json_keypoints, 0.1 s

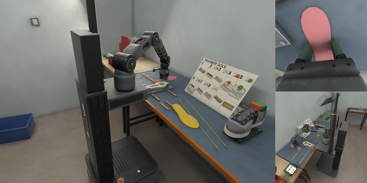R 574 217 12, 0 0 -100, 14 99 0, 57. Base. Camera -367 -874 599, 46 76 -45, 86 -51 1
{"arm": {"points": [574.4, 217.0, 132.0, 569.1, 178.7, 12.1, 579.7, 255.1, 12.0]}, "base": [0.0, 0.0, 0.000]}

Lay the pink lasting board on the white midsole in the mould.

{"arm": {"points": [574.4, 217.3, 131.1, 570.0, 185.0, 11.1, 578.9, 249.7, 11.1]}}
